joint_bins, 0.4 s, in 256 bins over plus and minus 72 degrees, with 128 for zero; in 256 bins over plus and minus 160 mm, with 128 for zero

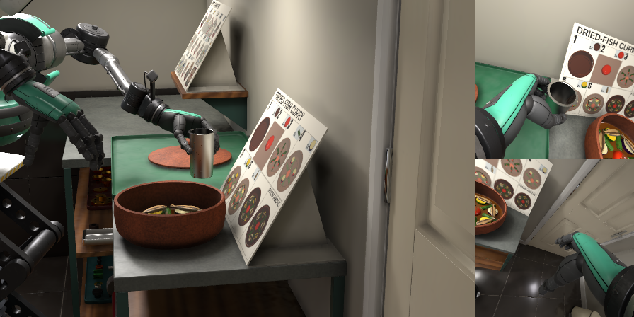R joints 73 128 -51 136 104 -55 17, 340 -400 247, 1 0 -100, 100 0 1, 96, tips 15 -12 123, 21 106 124, 4 106 125, -13 107 122, -28 104 102. L joints 100 79 -116 136 6 -42 150, 491 164 122, 43 -68 -59, -85 -53 -1, 49, tips 17 -14 125, 20 -77 126, 3 -78 125, -12 -74 121, -28 -84 109. Torso joints 237. Base. Camera 736 -1566 582, -9 96 -27, 100 9 0

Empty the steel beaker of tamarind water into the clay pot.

128 128 128 128 128 128 128 255 128 128 128 128 128 128 128 128 128 128 128 128 128 128 128 119 140 126 122 112 145 134 90 128 128 128 128 128 128 128 128 128 128 128 128 128 128 128 128 128 128 128
